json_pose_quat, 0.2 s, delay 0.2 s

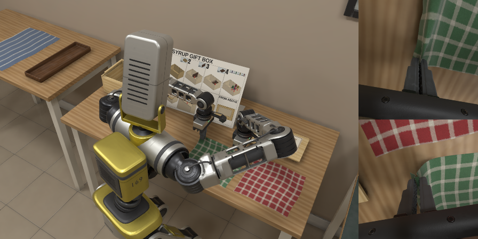R 437 -142 52, 1 0 -100, -97 -24 -1, 7. L 391 44 52, 0 0 -100, -97 -25 0, 2. Base. Camera -434 -689 1150, 50 54 -67, 73 -68 0
{"right": {"position": [0.437, -0.142, 0.052], "rotation": [0.003, -0.788, 0.616, -0.002], "gripper": 0.007}, "left": {"position": [0.391, 0.044, 0.052], "rotation": [0.001, 0.790, -0.613, 0.001], "gripper": 0.002}, "base": [0.000, 0.000, 0.000]}

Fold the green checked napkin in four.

{"right": {"position": [0.405, -0.152, 0.072], "rotation": [0.002, -0.787, 0.616, -0.001]}, "left": {"position": [0.358, 0.036, 0.071], "rotation": [0.002, 0.790, -0.613, 0.000], "gripper": 0.000}}
